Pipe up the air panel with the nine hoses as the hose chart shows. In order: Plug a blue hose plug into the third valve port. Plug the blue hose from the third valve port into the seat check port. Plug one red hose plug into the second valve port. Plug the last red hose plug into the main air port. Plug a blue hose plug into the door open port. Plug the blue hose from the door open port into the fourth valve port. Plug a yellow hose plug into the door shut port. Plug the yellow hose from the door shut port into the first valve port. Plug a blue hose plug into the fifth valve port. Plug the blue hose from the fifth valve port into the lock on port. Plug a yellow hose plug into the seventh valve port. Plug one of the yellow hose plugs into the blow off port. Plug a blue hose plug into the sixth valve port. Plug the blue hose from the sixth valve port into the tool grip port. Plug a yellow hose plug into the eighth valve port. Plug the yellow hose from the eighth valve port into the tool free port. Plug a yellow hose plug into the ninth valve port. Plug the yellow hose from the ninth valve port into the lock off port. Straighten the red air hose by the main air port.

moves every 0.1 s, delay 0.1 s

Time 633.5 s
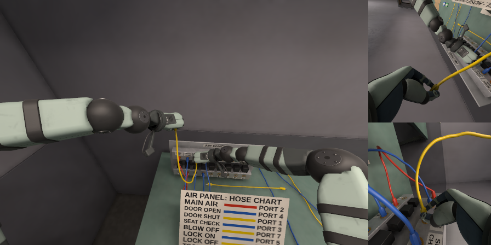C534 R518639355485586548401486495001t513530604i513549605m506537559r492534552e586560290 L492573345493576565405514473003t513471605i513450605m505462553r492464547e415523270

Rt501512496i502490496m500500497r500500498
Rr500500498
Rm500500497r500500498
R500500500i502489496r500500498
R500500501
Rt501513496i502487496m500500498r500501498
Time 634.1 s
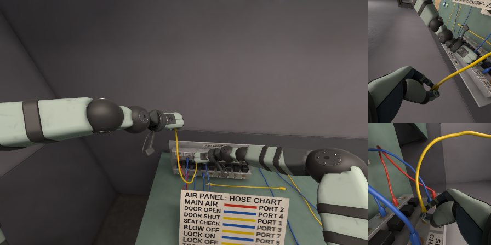C534 R518639356485586548401486495001t514529604i514550605m506537555r492534549e586560291 L492573345493576565405514473003t513471605i513450605m505462553r492464547e415523270

R500499502t500516494i502485494
R500500503t501518493i503482493m500501498
R500500503t501521492i503480492r499501499
R501500504t501523490i503479490
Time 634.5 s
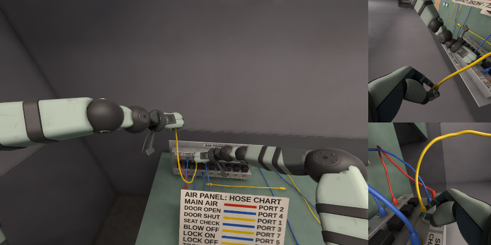C534 R519639356485586548401486495001t514529604i515550605m506538553r492535547e586561291 L492573345493576565405514473003t513471605i513450605m505462553r492464547e415523271

Rt501525489i502476488
R501501504t500525489r500501500
hold
R501500506
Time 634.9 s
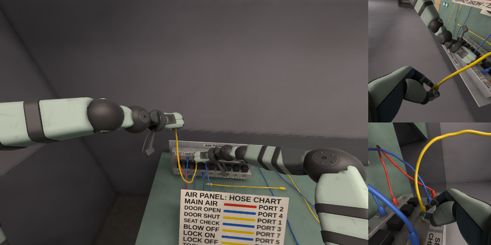C534 R519639357485587548401486495001t515530604i514549605m506538553r491536547e586561292 L492573345493576565405514473003t513471605i513450605m505462553r492464547e415524271

R501500507
R502500508
hold
hold
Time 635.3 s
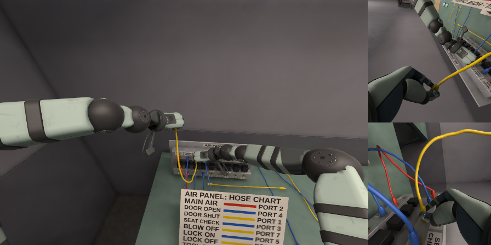C534 R519639358485587547401486495001t516530604i513549605m506538553r491536547e585561293 L492573346493576565405514473003t513471605i513450605m505462553r492464547e415524272

hold
R502500508
hold
R502499508t498524489
R502500509
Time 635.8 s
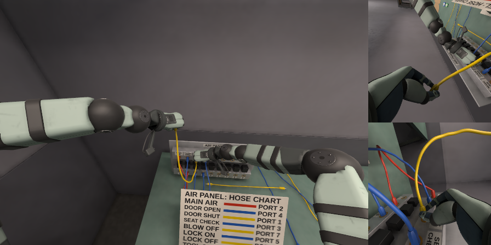C534 R519639358485587547401486494000t516530604i513549605m506538553r491536547e585561293 L492573346493576565405514473003t513471605i513450605m505462553r492464547e415524272

hold
R502500510t499524489
hold
R502500510
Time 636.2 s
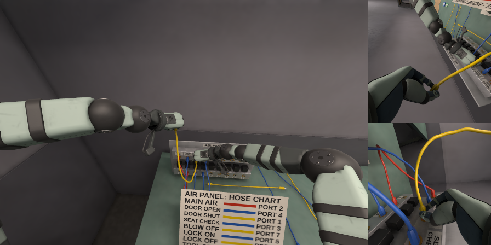C534 R519639359485587547401485494000t518531604i513549605m506538553r491536547e585562293 L492573346493576565405514473003t513471605i513450605m505462553r492464547e415524273

hold
hold
hold
R502500507t497521491i504480491
Rt497519492i504482492
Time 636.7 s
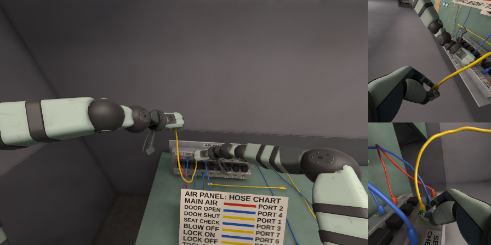C534 R519639359485587547401486494000t519531604i513549605m506538553r491536547e585561293 L492573346493576565405514473003t513471605i513450605m505462553r492464547e415524272

R502501505t496517493i503483493
R501500504t496516494i503484494
R501500503t496515494i503485494
R501500502
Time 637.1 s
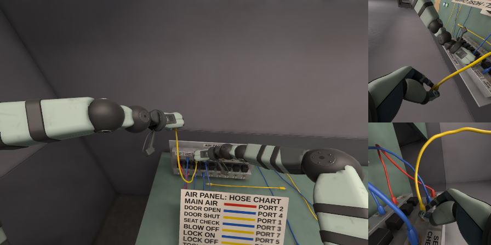C534 R519639358485587547401486495000t518530604i513549605m506538553r491536547e585561292 L492573346493576565405514473003t513471605i513450605m505462553r492464547e415524272

R501500501i502486494
R501500500t497514495
R501500499
R501500499i503486495
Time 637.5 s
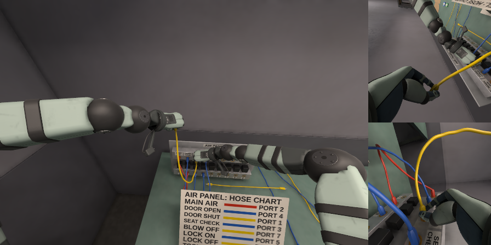C534 R519639357485586548401486495001t517530604i513549605m506538553r491536547e586560291 L492573345493576565405514473003t513471605i513450605m505462553r492464547e415524271

hold
Ri502487495
hold
hold
R501500499t499507498i501493498
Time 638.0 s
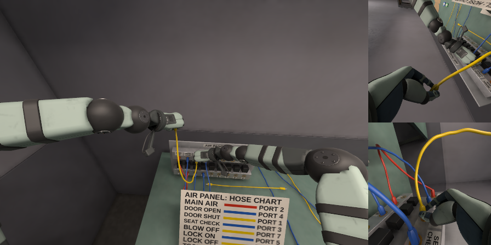C534 R519639357485586548401486495001t517530604i513550605m506538553r491536547e586560291 L492573345493576565405514473003t513471605i513450605m505462553r492464547e415523271

R500500498t501500500i501500500
R500501497503501500500t501499500i501500500e504503499
R500501495506501500500i501501500
R500502493507501500500t500499500
R499502492508501500500i500501500
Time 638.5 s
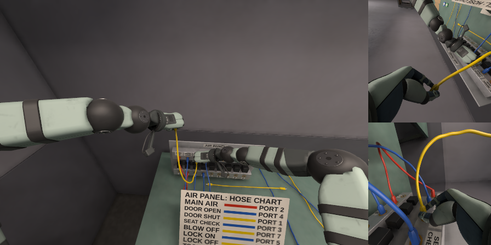C534 R519639356486584553401486496004t517529605i514552606m506538553r491536547e588561290 L492573345493576565405514473003t513471605i513450605m505462553r492464547e415523270

R499502493508501500500t500495500i500504500
R500501493507501500500t498494499i500505499m500499504r500499504
R500501494507502500500t497495499i499505499m500500505
R500500495507502500500t497497500i499501500m500500505r500499504
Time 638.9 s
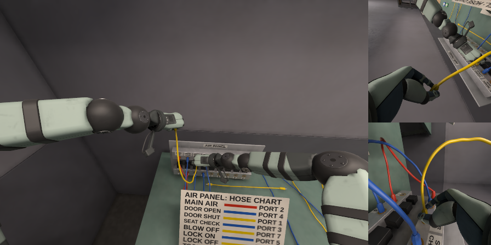C534 R519640354486578561401486496009t517525605i514555605m506538553r491536547e590561289 L492573345493576565405514473003t513471605i513450605m505462553r492464547e415523270

R500500496505501500500t497499500m499500505r500499504
Rm499500504r500499504
Rm500499503r500499504
Rm500499503
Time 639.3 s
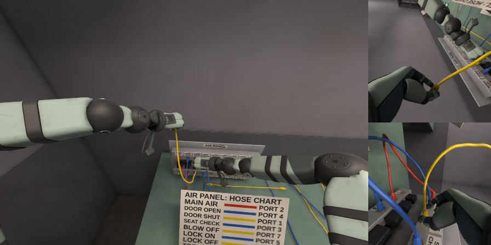C534 R519640353488574566401487497012t513522604i513557605m505537560r491535553e591562289 L492573345493576565405514472003t513471605i513450605m505462553r492464547e415523270

Rt500501501i500498500
R500499500t500504501i500495500
Rt500504500i500495500
Rt500506500i500494500
Rt500506500i500497500
